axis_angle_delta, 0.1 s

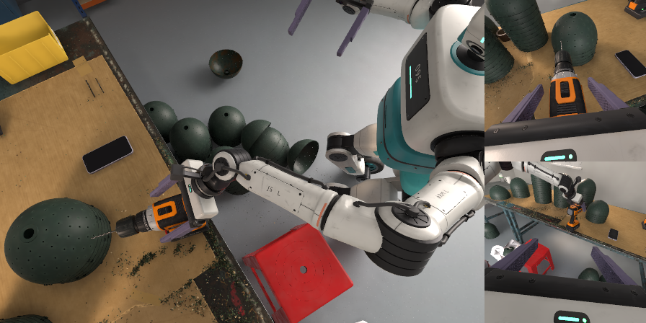R 400 -57 323, 32 83 -45, 92 -38 -4, 128. L 691 437 187, 63 38 -67, 52 -86 0, 106. Camera 460 529 861, 9 -37 -92, -98 -21 -1

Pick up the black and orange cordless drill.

right position: 0.0 0.0 0.0
left position: 1.0 0.5 -1.0; rotation: 0.14 -0.91 -0.40 0.3
